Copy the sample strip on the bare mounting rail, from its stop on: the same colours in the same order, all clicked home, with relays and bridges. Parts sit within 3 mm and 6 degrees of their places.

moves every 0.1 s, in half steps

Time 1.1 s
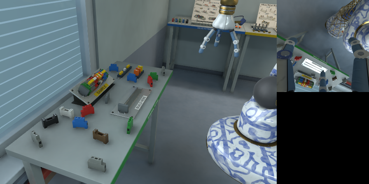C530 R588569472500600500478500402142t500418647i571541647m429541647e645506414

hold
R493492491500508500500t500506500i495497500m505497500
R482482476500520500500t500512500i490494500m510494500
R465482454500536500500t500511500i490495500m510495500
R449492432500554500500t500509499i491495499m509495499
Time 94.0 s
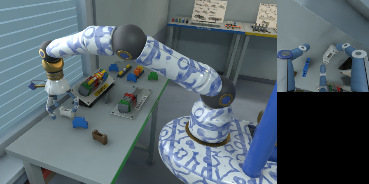C530 R424626425501600500534500594081t500452647i542524647m458524647e494542391

R502516500
hold
hold
hold
Ri493496500m507496500
hold
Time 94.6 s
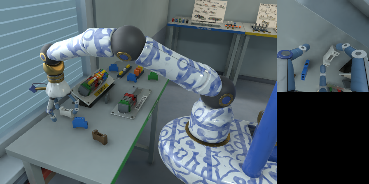C530 R425628425500600500534500594079t500452647i541523647m459523647e494543391

Ri493497500m507496500
Ri494497500m506497500
Ri493497500m506497500
Rm506497500
Rm506498500
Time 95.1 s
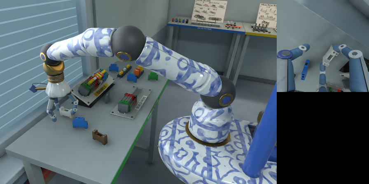C530 R425628425500600500534500594069t500452647i535519647m465519647e494543391

Ri494499499
Rm506499499
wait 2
R500472500
R500438500500498502500
R506410503500494502500
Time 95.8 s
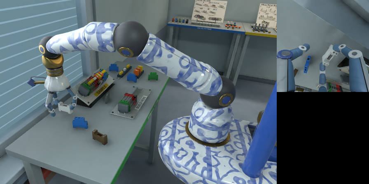C530 R425619425500600500532500595069t500452647i535519647m465518647e496540391

R511396507500486500500
R524400517500470498500
R539416526500452498500
R551450534500438498500
R556482536500430498500
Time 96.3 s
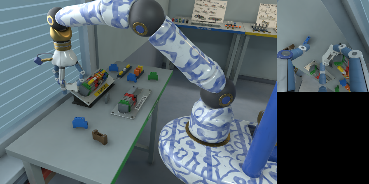C530 R434598432499600500491500600069t500452647i535519647m465518647e505527395

R558498538500428498500e535464512
R560500539500428498500e535468514
R558500537500430496500e538468520
R558498538500430498500e538468524
R558498538500428498500
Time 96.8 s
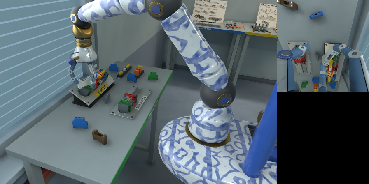C530 R450598443499600500430499571069t500452647i535519647m465518647e516516400

R558500538500428498500
R558500538500428498500
R558498538500428498500
R558498537500428498500
R558500537500430498500
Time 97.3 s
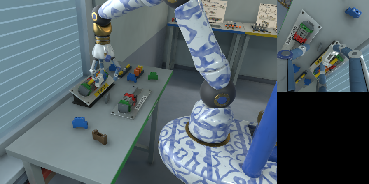C530 R466598454499600500400499509069t500452647i535519647m465518647e527510407

R558500538500430498500
R558500538500428498500
R558500537500428498500
R558498537500428500500
R558498538500428500500
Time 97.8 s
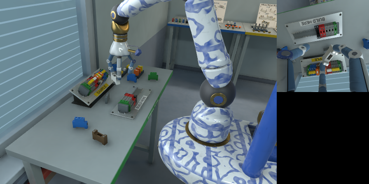C530 R482598465499600500418499443069t500452647i535519647m465518647e537506413

R558502538500428498500
R556514536500428498500
R554530536500432498500
R543564529500448498500
R528594519500466498500e467518525
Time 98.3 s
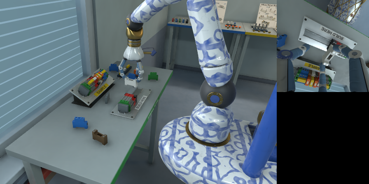C530 R496609474500600499463499407069t500452647i535519647m465518647e540506419

R515592508502482500500e461522522
R506572503502494500500
R502540500
hold
hold
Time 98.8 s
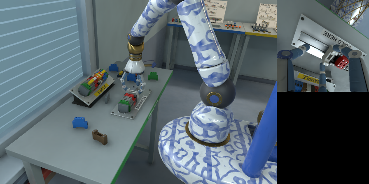C530 R497622475500600499468499405069t500452647i535519647m465518647e533510423

hold
hold
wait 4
R498502498494498503500
R496508496487498507500
R498510496489500505500
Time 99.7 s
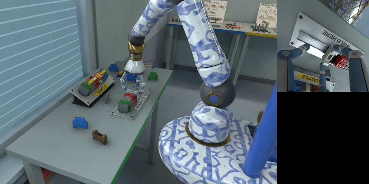C530 R496623474498600495469494405069t500452647i535519647m465518647e533510425

R499510494
R498510496
R500510498
R500510498
R500508500
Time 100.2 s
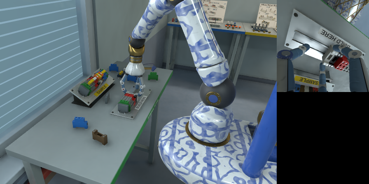C530 R496626473497600493469492405069t500452647i535519647m465518647e532511426

R500506500
hold
R500498500
R500492500
R500492500
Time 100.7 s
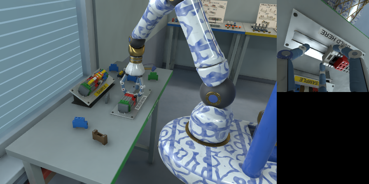C530 R496626473497600493469492405069t500452647i535519647m465518647e532511426

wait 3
R500498500i497500500m503500500
R500500500i499500500m499500500
Rt500499500i501500500
R500496500t500498500i501501500m499501500
R496476496t500497500i502502500m498502500
R494456485t500496500i503502500m497502500
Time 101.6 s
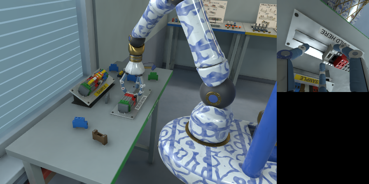C530 R496623473497600493469492405073t500450647i537520648m463519648e533510425

R483456452500504498500t500498500i504503500m496503500
R472466421502510498500t500501500i505504499m495504499
R464478406502510498500t500503500i503503499
R464488402502510498500t500504500m498502499
R464496402502510498500
